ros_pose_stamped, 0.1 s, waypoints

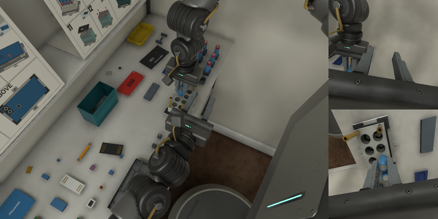R 443 -233 924, 0 0 -100, 99 13 0, 17. L 333 -142 1071, 12 -99 0, -99 -12 0, 40. Base. Camera 239 205 1585, 27 -43 -86, -83 -56 2
right_pose: {position: {x: 0.4427, y: -0.2335, z: 0.9236}, orientation: {x: 0.661, y: 0.750, z: 0.000, w: 0.001}}
right_gripper: {position: 0.0171}
left_pose: {position: {x: 0.3326, y: -0.1422, z: 1.0708}, orientation: {x: 0.529, y: -0.468, z: 0.529, w: 0.470}}
left_gripper: {position: 0.0401}
base: {forward: 0.0000, left: 0.0000, turn_left: 0.000}

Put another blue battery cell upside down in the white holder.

right_pose: {position: {x: 0.4429, y: -0.2341, z: 0.9222}, orientation: {x: 0.661, y: 0.751, z: -0.003, w: -0.001}}
right_gripper: {position: 0.0311}
left_pose: {position: {x: 0.3331, y: -0.1418, z: 1.0711}, orientation: {x: 0.529, y: -0.467, z: 0.530, w: 0.470}}
base: {forward: -0.0001, left: 0.0000, turn_left: 0.000}
